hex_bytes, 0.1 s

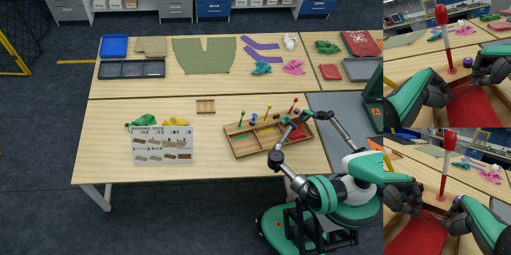R 817 1653 1112, -41 90 -12, -28 0 96, 0, tips 14 39 123, 17 52 125, 7 45 63, -11 43 56, -22 42 51. L 733 1651 1086, 41 91 12, 28 0 -96, 0, tips 15 -40 123, 16 -54 125, 7 -45 62, -11 -43 55, -22 -42 50. Base. Camera 1725, 0 84 53, 100 0 0

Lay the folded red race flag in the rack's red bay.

7E281182B800800800FFF8008008008008008008008008008008008008008008007F47EE833800800800FFF800800800800800800800800800800800800800800800800800800
